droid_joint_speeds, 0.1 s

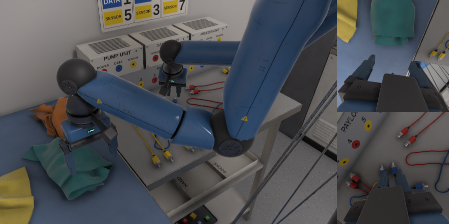R joints -40 32 52 -25 -82 87, 558 65 63, 31 -30 -90, -70 -72 0, 27. L joints 46 3 111 0 -114 -46, 331 474 132, 0 0 -100, 0 -100 0, 94. Torso joints 808. Base. Camera -162 613 629, 65 -48 -59, -58 -82 2

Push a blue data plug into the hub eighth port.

[0.06, 0.06, -0.34, -0.02, 0.28, 0.07, 0.72, 0.00, 0.00, -0.01, 0.00, 0.00, 0.00, 0.00, 0.000, 0.000, 0.000, 0.00]
